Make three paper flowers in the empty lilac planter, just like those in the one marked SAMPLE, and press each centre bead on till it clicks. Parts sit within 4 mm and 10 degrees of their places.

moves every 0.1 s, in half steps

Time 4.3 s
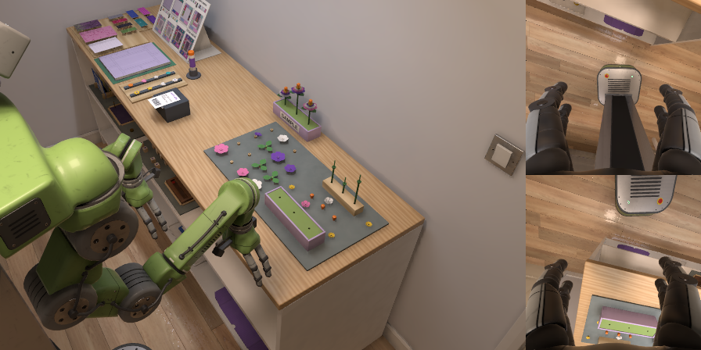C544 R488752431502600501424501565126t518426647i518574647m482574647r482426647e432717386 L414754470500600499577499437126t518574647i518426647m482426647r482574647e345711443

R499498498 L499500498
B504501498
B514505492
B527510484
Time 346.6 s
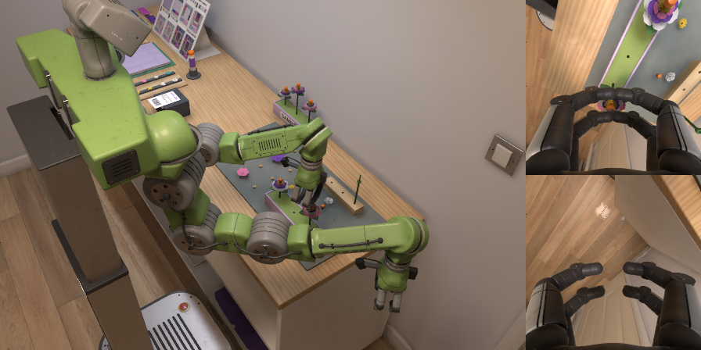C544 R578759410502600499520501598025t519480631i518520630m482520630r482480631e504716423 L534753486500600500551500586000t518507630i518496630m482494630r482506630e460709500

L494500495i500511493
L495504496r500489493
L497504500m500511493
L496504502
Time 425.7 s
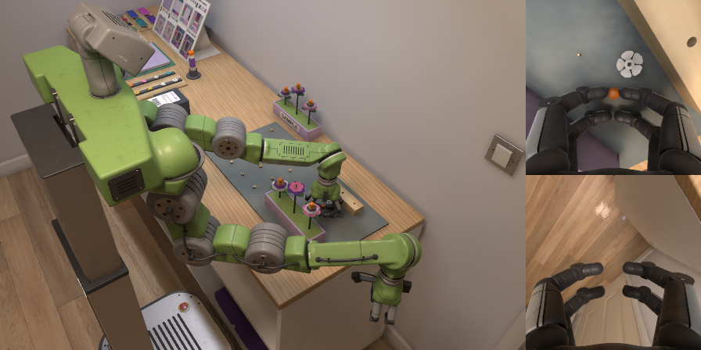C544 R577773410502600498520501598024t519480630i518520631m482520630r482480630e503726423 L551794511500600499599500485015t519516631i518485631m482492631r482508631e476713512

Lt500498499i500502499m500501499r500499499
Lt500496498i500506497m500503497r500497497
Lt500497500i500503500m500503500r500497500
Lt500499500i500501500m500501500r500499500
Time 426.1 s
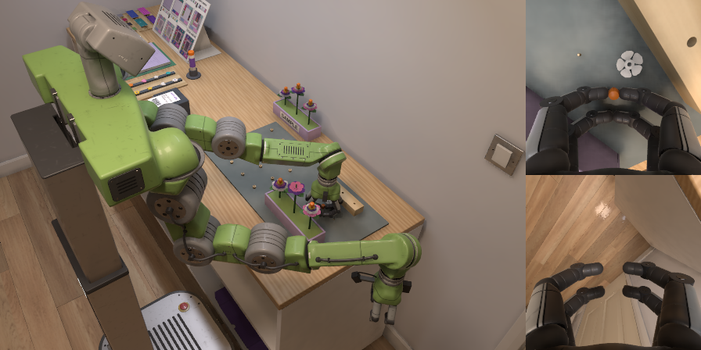C544 R577773410502600498520501598024t519480630i518520631m482520630r482480630e503726423 L551794511500600499599500485012t519514631i518486631m482493631r482507631e476713512

L494496501t500497499i500504498m500504498r500496498
L494492501t500496498i500505497m500505497r500495497
L493488500t500495498i500506497m500506497r500494497
L493486500t500496498
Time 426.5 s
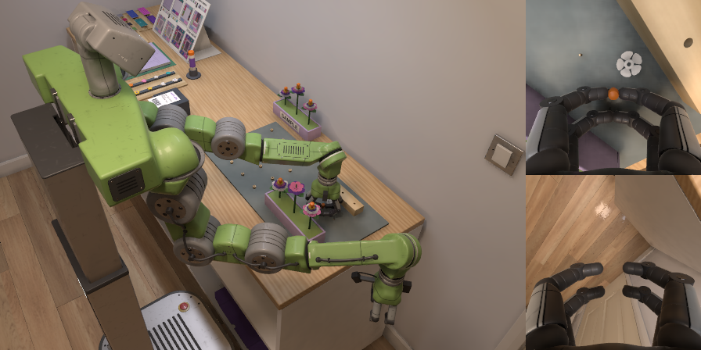C544 R578773410502600498520501598024t519480630i518520631m482520630r482480630e503726423 L551793511500600499599500485010t519513630i518487630m482494630r482506630e475713512

L493482500
L494480501
L493478500
L494480501
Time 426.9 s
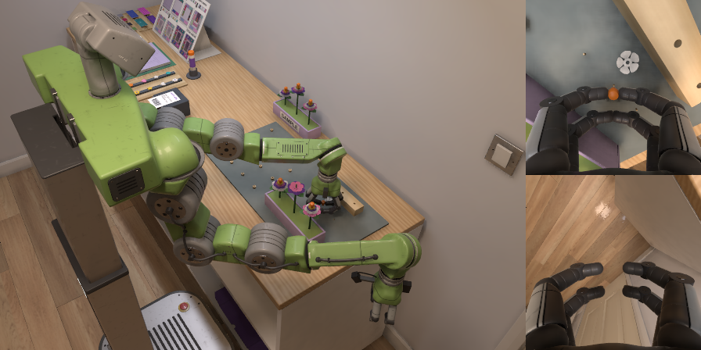C544 R577773410502600498520501598024t519480630i518520631m482520630r482480630e503726423 L551789511500600499599500485010t519513630i518487630m482494630r482506630e474714512

hold
L494496501
hold
hold
R497494500 L494494501
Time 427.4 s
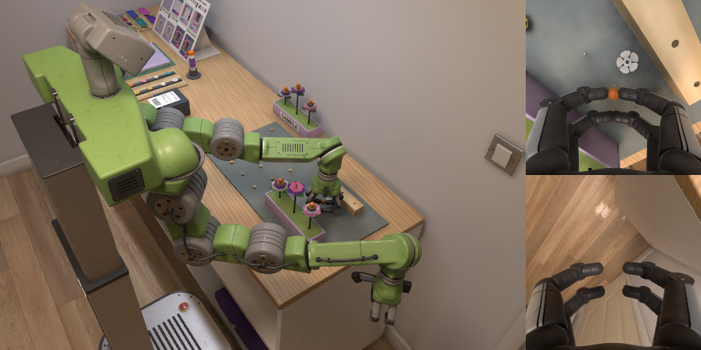C544 R578773410502600498520501598024t519480630i518520631m482520630r482480630e503726423 L551788511500600499599500485010t519513630i518487630m482494630r482506630e474714512

R497482500e506486499 L494482501e500484500
R497466500e506468499 L494468501e500466500
R496452502e503452500 L496452499e503448500
R496444502e504446501 L493442500e500444500
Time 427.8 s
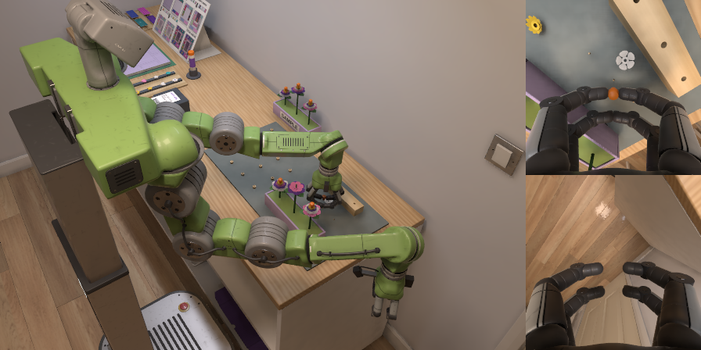C544 R578766410502600498520501598024t519480630i518520631m482520630r482480630e503720423 L551781511500600499599500485010t519513630i518487630m482494630r482506630e474709512

R496436502e506444499 L494434501e500444500
R497440500e506446499 L494440501e502446501
R497446500e506448499 L496446499e503446500
R497452500e506452499 L493452500e503448500
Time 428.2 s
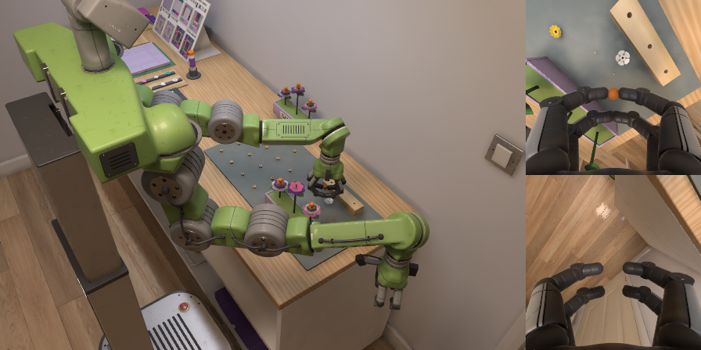C544 R578754410502600498520501598024t519480630i518520631m482520630r482480630e503709423 L551770511500600499599500485010t519513630i518487630m482494630r482506630e474698512

R497450500e504452498 L494452501e502448501
R496458499e503456500 L494458501e503450500
R496470499e503466500 L494470501e504456501
hold
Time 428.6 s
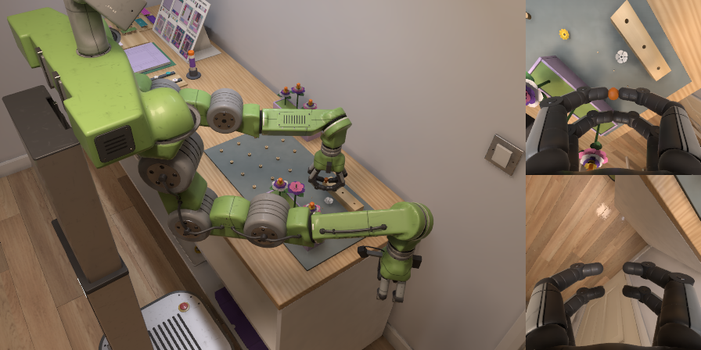C544 R577747410502600498520501598024t519480630i518520631m482520630r482480630e503700423 L551763511500600499599500485010t519513630i518487630m482494630r482506630e474689512

hold
hold
L497494500
hold
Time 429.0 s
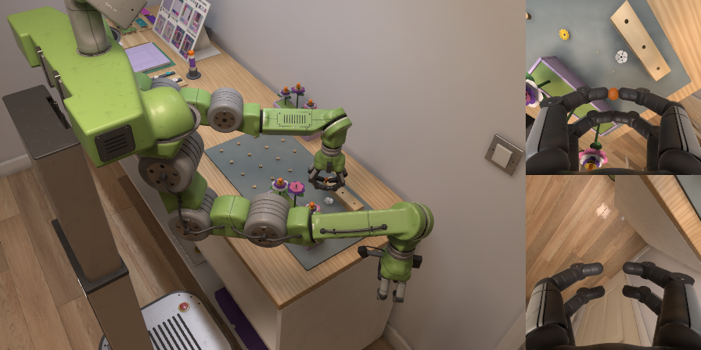C544 R578748410502600498520501598024t519480630i518520631m482520630r482480630e503700423 L551763511500600499599500485010t519513630i518487630m482494630r482506630e474688512

R495496504500498500500 L493494502
R494494518500490500500 L489492509
R496492536500482500500 L484490518
R496488559500480500500 L479486532
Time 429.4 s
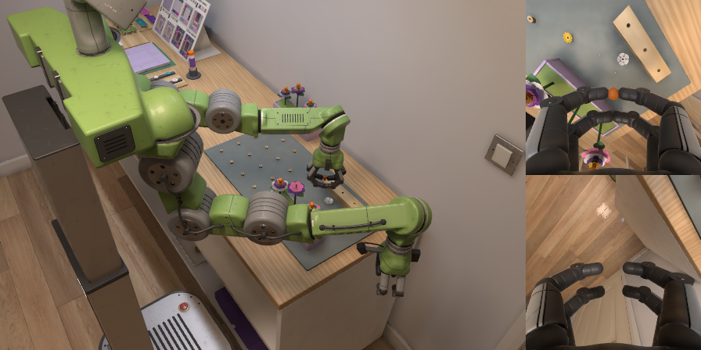C544 R577747415502600499512501599024t519480630i518520631m482520630r482480630e503700425 L550761514500600499599500485010t519513630i518487630m482494630r482506630e473690513

R496482576500478500500t500499500i500501500m500501500r500499500 L475480544
R497482589500478500500 L471476553
R495482595500478500500t500498500i500502500m500502500r500498500 L468478558
R495480598501478498500 L466480557
